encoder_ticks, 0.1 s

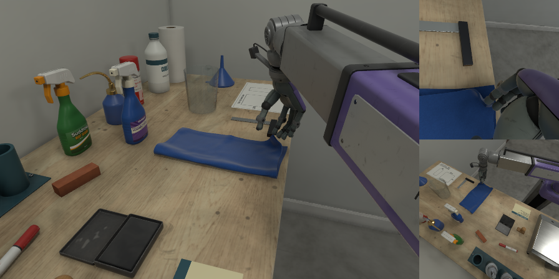R joints 67 95 191 -7 -92 68, 326 -625 79, 35 34 -87, -62 -61 -49, 49, tips 15 16 122, 21 80 123, 4 80 123, -12 80 119, -27 81 106. Torso joints 650. Camera 278 4 405, 27 -82 -50, -95 -31 -1
2805,3129,191,1963,1000,2825,49,15,16,122,21,80,123,4,80,123,-12,80,119,-27,81,106,650

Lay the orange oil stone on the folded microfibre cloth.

2750,3154,184,1945,1001,2752,52,15,14,122,21,81,123,4,81,123,-12,81,119,-28,83,106,650
